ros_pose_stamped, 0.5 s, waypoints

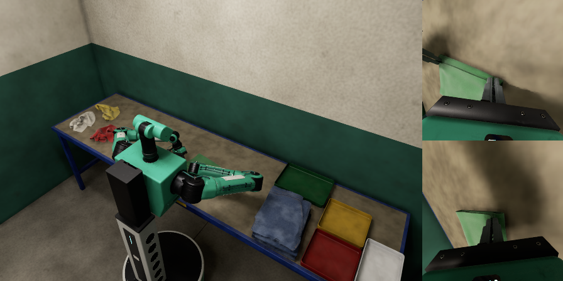R 427 -89 33, 53 -10 -84, -83 15 -54, 3. L 461 137 36, -9 -46 -88, 16 87 -47, 3. Base. Camera -679 -877 1470, 64 44 -63, 57 -82 0
right_pose: {position: {x: 0.4267, y: -0.0893, z: 0.0334}, orientation: {x: -0.615, y: 0.736, z: -0.219, w: 0.178}}
right_gripper: {position: 0.0030}
left_pose: {position: {x: 0.4615, y: 0.1375, z: 0.0362}, orientation: {x: -0.087, y: -0.966, z: 0.242, w: 0.024}}
left_gripper: {position: 0.0031}
base: {forward: 0.0000, left: 0.0000, turn_left: 0.000}

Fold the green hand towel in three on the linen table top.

right_pose: {position: {x: 0.4273, y: -0.0885, z: 0.0764}, orientation: {x: -0.616, y: 0.738, z: -0.211, w: 0.176}}
right_gripper: {position: 0.0051}
left_pose: {position: {x: 0.4671, y: 0.1365, z: 0.0782}, orientation: {x: -0.084, y: -0.967, z: 0.236, w: 0.032}}
left_gripper: {position: 0.0057}
base: {forward: -0.0001, left: 0.0000, turn_left: 0.000}
